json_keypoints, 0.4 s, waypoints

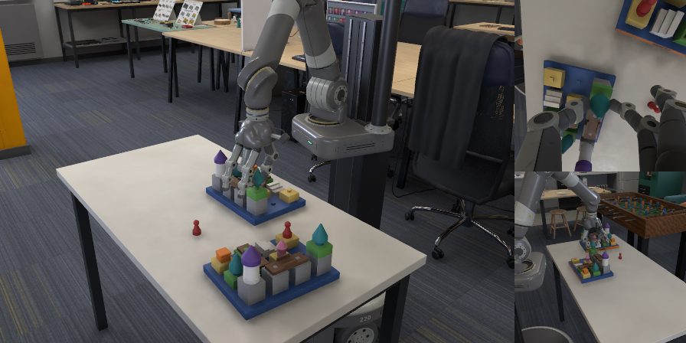R 443 312 133, 0 0 -100, 89 45 0, 30, tips 0 -29 176, 30 94 176, 0 25 178, -30 94 176. Base. Camera 854 1399 684, -32 -85 -42, -94 35 0
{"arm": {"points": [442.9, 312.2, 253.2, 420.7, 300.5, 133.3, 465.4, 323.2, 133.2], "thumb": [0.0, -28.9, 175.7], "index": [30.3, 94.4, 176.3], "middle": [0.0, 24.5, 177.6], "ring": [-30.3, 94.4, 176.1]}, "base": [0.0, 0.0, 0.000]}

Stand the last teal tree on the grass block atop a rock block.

{"arm": {"points": [445.0, 311.3, 248.8, 429.2, 302.8, 128.8, 461.0, 319.0, 128.8], "thumb": [0.0, -18.3, 172.8], "index": [30.3, 94.0, 176.4], "middle": [0.0, 8.6, 172.6], "ring": [-30.3, 94.1, 176.2]}, "base": [0.2, 0.0, 0.000]}
